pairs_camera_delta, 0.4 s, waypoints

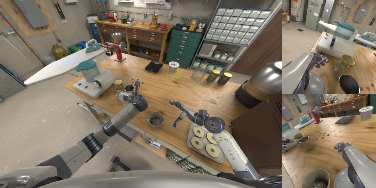R 184 122 591, -82 34 46, 7 -74 67, 96, tips 16 -37 106, 21 129 107, 4 130 108, -13 131 104, -30 124 85. L -104 -14 696, 3 -23 97, 100 4 -2, 96, tips 15 13 123, 21 -106 124, 4 -107 126, -13 -107 121, -28 -104 102. Base. Head -1 48. Camera 661, 0 -67 -74

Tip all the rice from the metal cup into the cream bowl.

done
